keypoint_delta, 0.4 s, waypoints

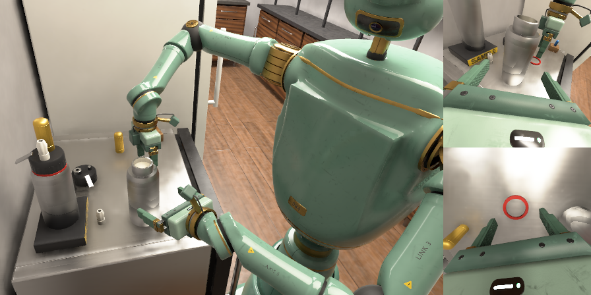R -169 588 773, 1 100 0, 55 0 -83, 89. L -85 541 552, -70 28 66, 69 1 72, 110. Base. Camera 657, 6 55 83, 99 -11 0

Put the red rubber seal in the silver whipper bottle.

R498521501499501500498501500 L484509514498494501500497499 B500500500
